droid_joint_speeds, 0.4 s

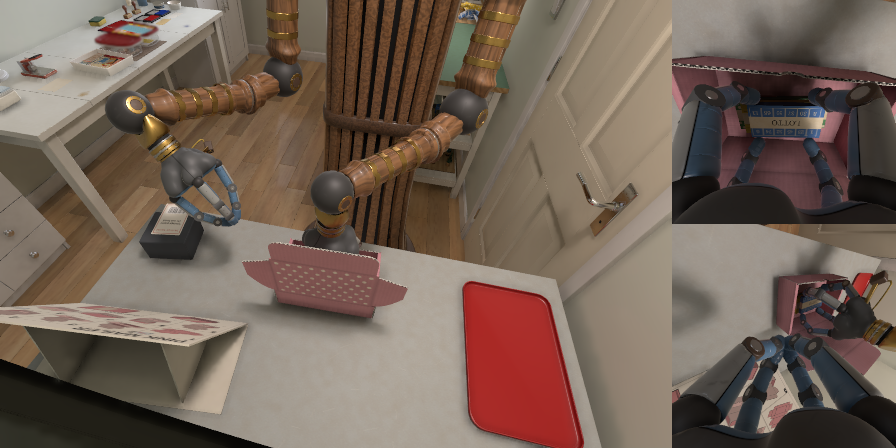R joints -4 -3 31 107 43 -111 -63, 496 -276 189, 13 62 -77, 61 56 55, 0, tips 0 -9 180, 8 1 179, -2 9 180, -10 -1 179. L joints 4 9 -42 86 6 -93 0, 512 -35 52, 0 0 -100, -79 62 0, 97, tips 0 59 179, 58 0 178, 0 -58 178, -59 0 178. Torso joints 616. Base. Camera 948 48 751, -65 -11 -75, -20 98 3

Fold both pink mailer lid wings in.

[0.00, 0.00, 0.00, 0.00, 0.00, 0.00, 0.00, 1.00, 0.000, 0.000, 0.000, 0.000, 0.000, 0.000, 0.000, 0.000, 0.000, 0.000, 0.000, 0.000, 0.03, -0.11, -0.01, 0.42, -0.16, -0.26, -0.09, 0.50, 0.000, 0.000, 0.000, 0.000, 0.000, 0.000, 0.000, 0.000, 0.000, 0.000, 0.000, 0.000, 0.000, 0.000, 0.000, 0.000]
